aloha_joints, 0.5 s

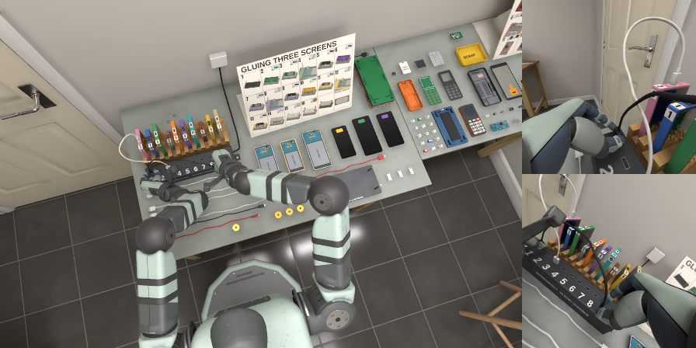R joints 127 13 48 101 36 8 3, 560 -20 156, 0 26 -96, 100 0 0, 1, tips 13 29 104, 13 48 105, 6 38 53, -8 36 47. L joints 112 -10 24 88 68 17 115, 622 203 92, 79 0 -61, 0 -100 0, 5, tips 13 -26 104, 13 -50 105, 5 -38 53, -8 -36 47. Torso joints 697. Base. Camera 215 -50 1253, 25 -9 -96, -28 -96 2
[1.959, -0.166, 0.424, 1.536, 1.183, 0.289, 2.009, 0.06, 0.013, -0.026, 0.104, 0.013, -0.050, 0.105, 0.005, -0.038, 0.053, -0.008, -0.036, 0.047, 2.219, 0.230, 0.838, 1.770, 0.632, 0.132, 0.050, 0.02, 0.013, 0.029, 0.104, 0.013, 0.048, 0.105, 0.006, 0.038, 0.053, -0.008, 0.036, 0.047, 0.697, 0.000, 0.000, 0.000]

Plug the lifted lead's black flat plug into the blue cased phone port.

[1.947, -0.168, 0.420, 1.526, 1.180, 0.292, 2.009, 0.00, 0.014, -0.036, 0.101, 0.015, -0.040, 0.102, 0.005, -0.038, 0.053, -0.008, -0.035, 0.048, 2.219, 0.230, 0.838, 1.770, 0.632, 0.132, 0.050, 0.00, 0.013, 0.036, 0.102, 0.014, 0.040, 0.103, 0.006, 0.038, 0.053, -0.008, 0.036, 0.047, 0.697, 0.000, 0.000, 0.000]
